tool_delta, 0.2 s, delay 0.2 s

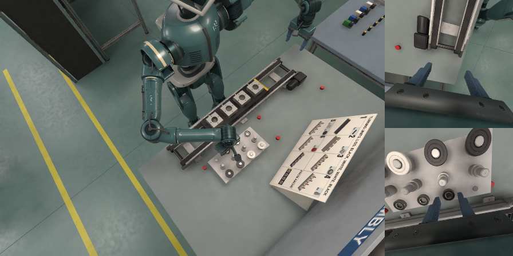R 43 973 281, 0 100 0, -78 0 -63, 42. L 424 872 810, 0 100 0, -63 0 78, 80. Base. Camera 1943, -12 92 38, 99 13 0

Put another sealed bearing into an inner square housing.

R500500513500500500500 B500500500
